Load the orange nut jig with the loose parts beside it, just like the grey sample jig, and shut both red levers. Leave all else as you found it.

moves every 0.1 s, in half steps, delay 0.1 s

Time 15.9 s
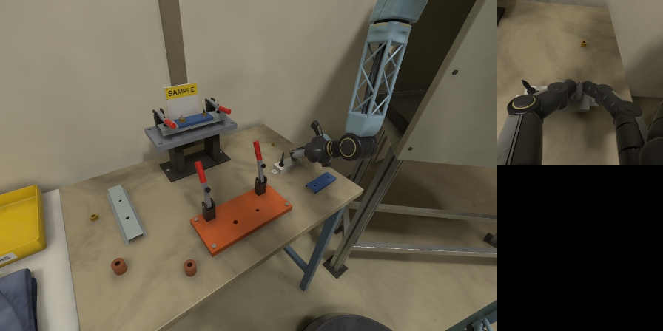C538 R554629440458557570584495555004t500484676i530622659m500511678r470622659e589477413

Ri500492506r500492506
Ri500492506r500492506
Ri500492505r500492505
Ri500492505r500492505
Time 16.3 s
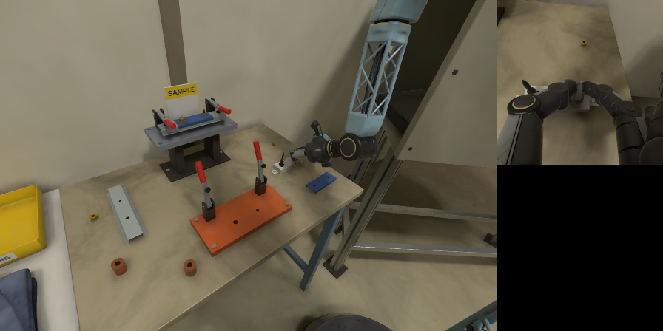C538 R554629440458557570584495555003t500485675i530612667m500511678r470612667e589477413

Ri500492505r500492505
R500496500i500492505r500492505
R500484500i500493504r500493504
R500468498
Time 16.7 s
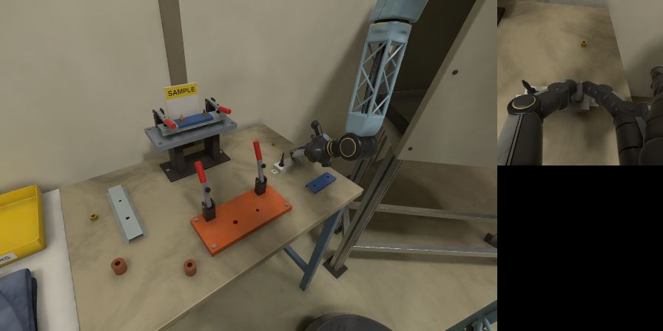C538 R554629440458557570584495555003t500485675i530602673m500511678r470602673e589477413

R496458489
R489456473i500498501r500498501
R477462444
R466468416500500498500
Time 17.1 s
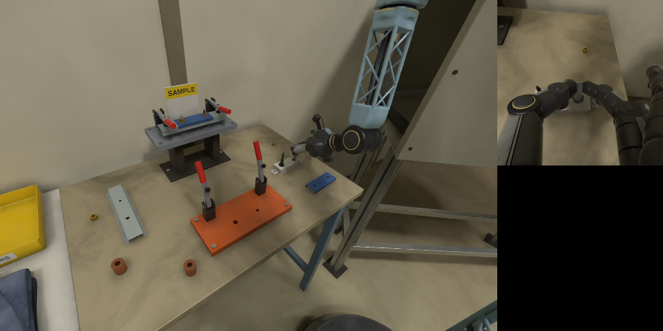C538 R553621437458557570584495555003t500485675i530598675m500511678r470598675e589470411

R455476391
R447482379498498498500e432508482
R442490376e420520480
R439492377
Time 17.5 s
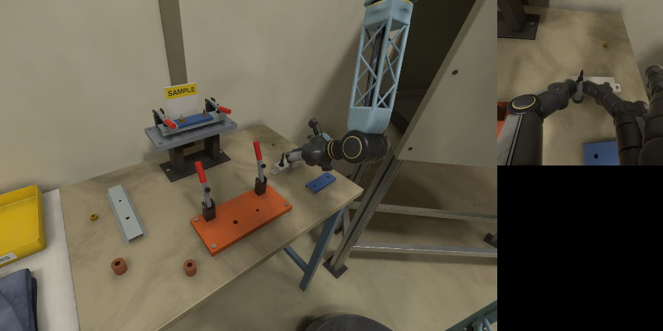C538 R544616415458559569583494555003t500485675i530598675m500511678r470598675e579468408

R435496379500500498500
R432496384
R423498386
R416498391
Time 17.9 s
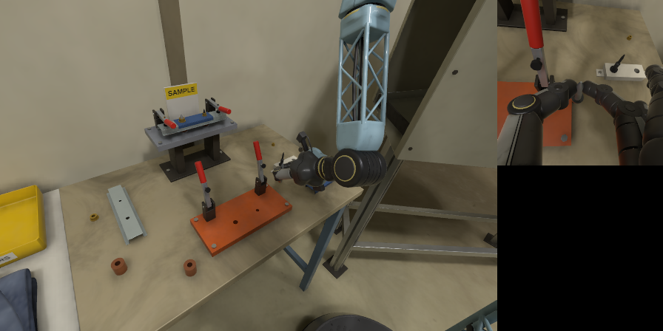C538 R531615391459559569583493555003t500485675i530598676m500511678r470598675e563474403

R409498396500500502500
R405498405502500502500
R404504411502500502500
R408508420502500502500
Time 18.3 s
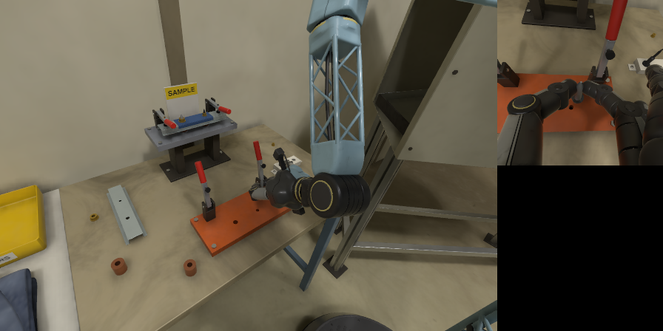C538 R512615371459559570583493555003t500485675i530598676m500511678r470598675e545482395

R422512433501502504500
R439514449501500504500
R461518470
R480520486
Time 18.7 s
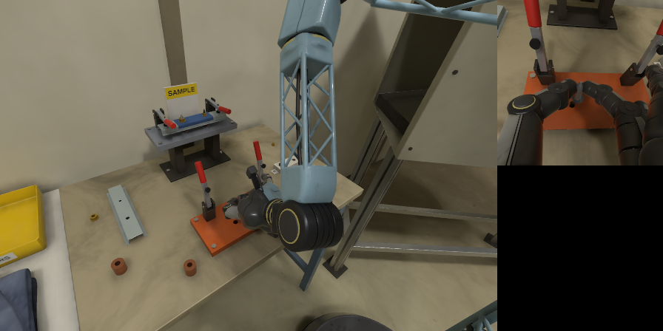C538 R498617358458557571584494554003t500485675i530598676m500511678r470598675e532490385

R495516495
hold
hold
hold
R502500502
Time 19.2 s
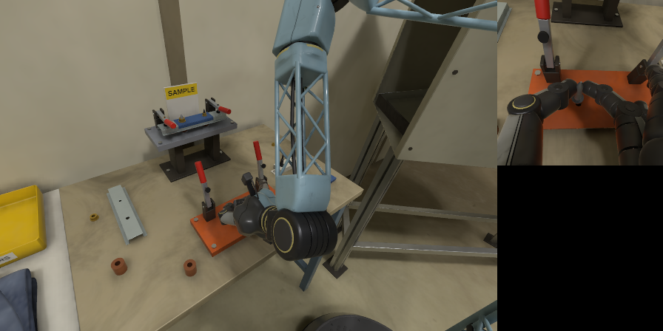C538 R496620357457557570583495555003t500485675i530598676m500511678r470598675e530494383

R503504505
R505506505
R505508505
R504510503
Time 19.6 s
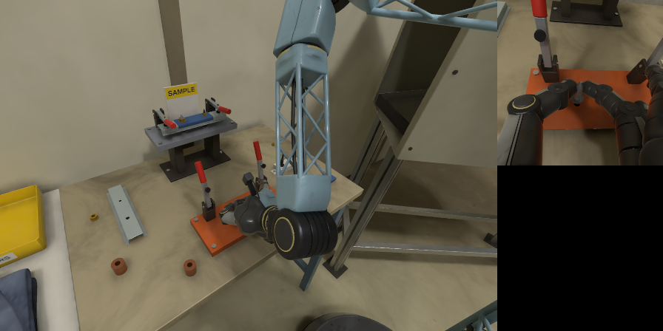C538 R497621358457557570583495555003t500485675i530598676m500511678r470598675e531494384

R502510502
R500510500
R500510500
R500512500
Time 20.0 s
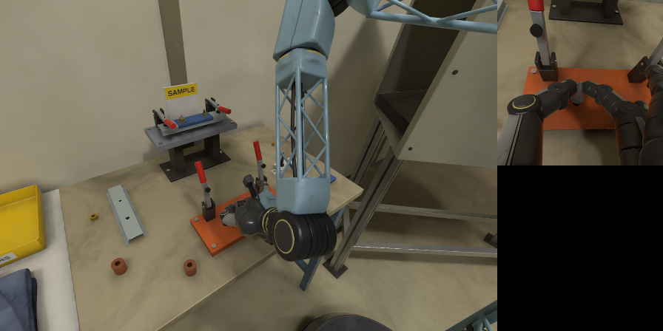C538 R497623358457557570583495555003t500485675i530598676m500511678r470598675e531496384

R500510500
R500510500
R500510500
R500510500
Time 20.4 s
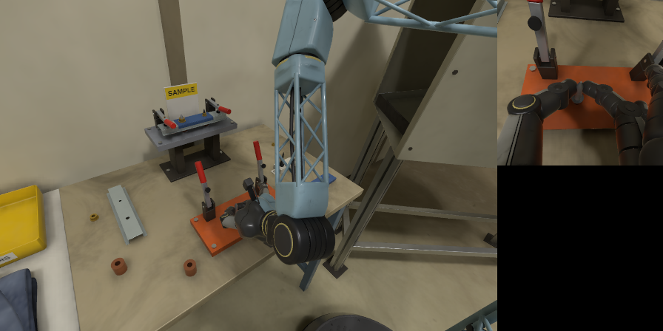C538 R497625358457557570583495555003t500485675i530598676m500511678r470598675e530498383

R500510500
R502510500
R502512500
R500510500
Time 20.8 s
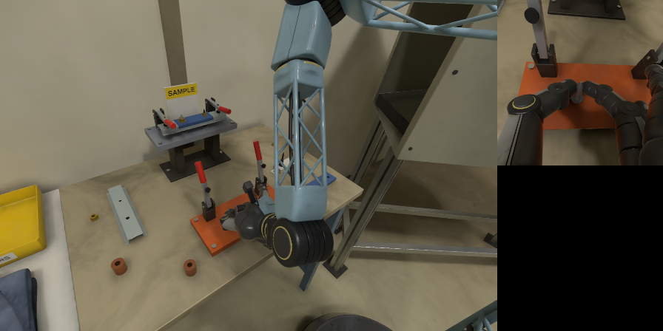C538 R497628358457557570583495555003t500485675i530598676m500511678r470598675e530500383

R500510498
R500510500
R500510500
R500508500
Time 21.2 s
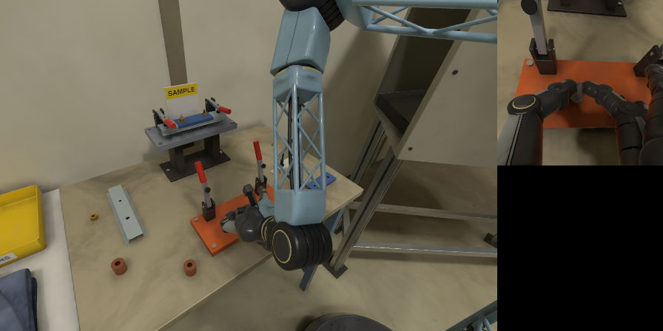C538 R497630358457557570583495555003t500485675i530598676m500511678r470598675e530502383

hold
R500500500
hold
hold
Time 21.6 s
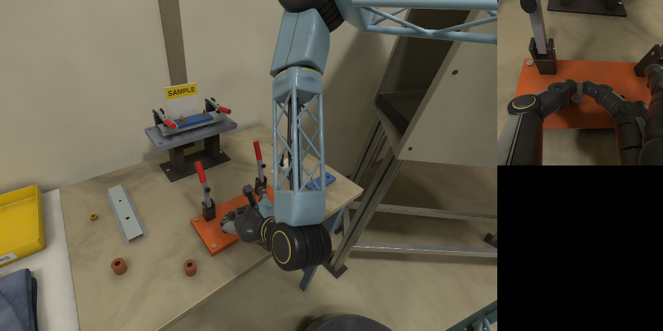C538 R497630358457557570583495555003t500485675i530598676m500511678r470598675e529502383

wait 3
R502498498t500507497m500489495
R503498496t500502499m500497499
R503498496t500499500m500501500
R503496496
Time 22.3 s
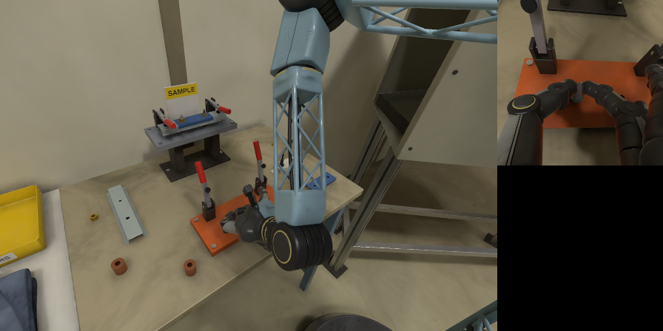C538 R497630358457557570583495555004t500484675i530598676m500512678r470598675e529502383

R506486489t500499500
R511474478t500499500m500500499
R510470461500500498500t500496500m500503500
R501472447t500493500i500511494m500508500r500511494
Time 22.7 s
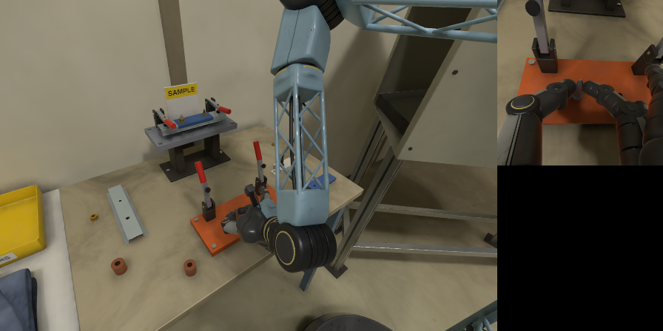C538 R498627356457557570583495555007t500483676i530598676m500513678r470598675e529501382

R479486422500502498500t500490500i500516490m500511500r500516490
R459500402499502496500t500488500i500520487m500512500r500520487
R445512389t500487500i500514490m500512500r500514490
R440516386499500496500t500487500i500511491m500512500r500511491
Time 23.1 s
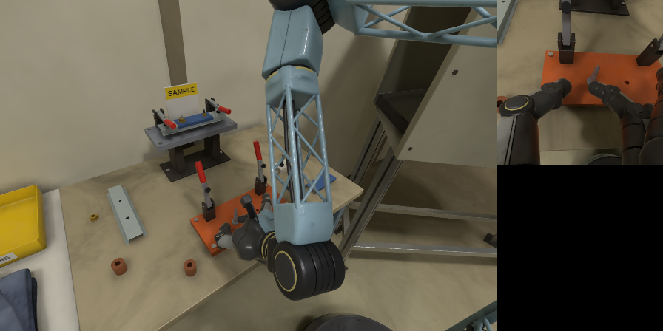C538 R495624341459558570584493554026t500474676i530612667m500523678r470612667e522504375

R439520388499500496500t500489500i500506495m500510500r500506495
R439520398497500495500t500494500m500507500
R445522417e451512419
R453522441498500498500i500503497r500503497e456494426
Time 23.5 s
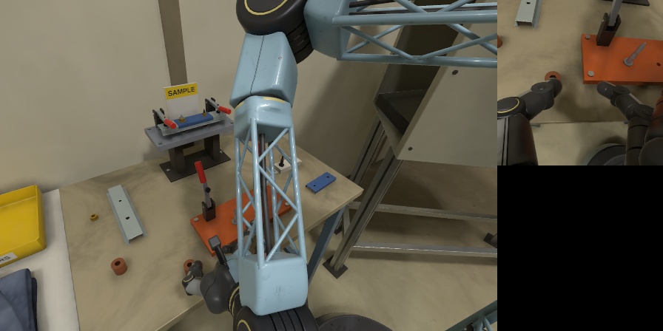C538 R483628319461560570584491554052t500461676i530621660m500536678r470621660e511512359

R467518471
R480516496i500502498r500502498
R492510511i500504496r500504496
hold
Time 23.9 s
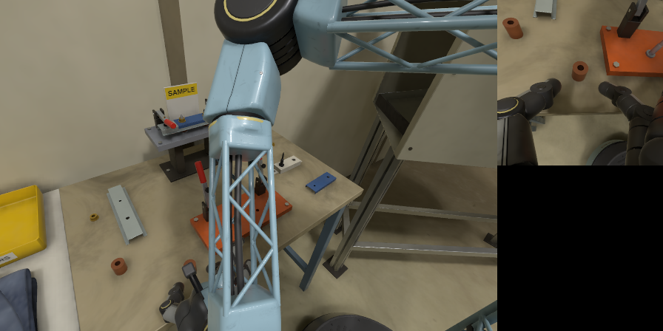C538 R476632311462561570584490554054t500461676i530621660m500537678r470621660e505513348

hold
hold
hold
R498506510498500500500t500504500i500503497m500497500r500503497
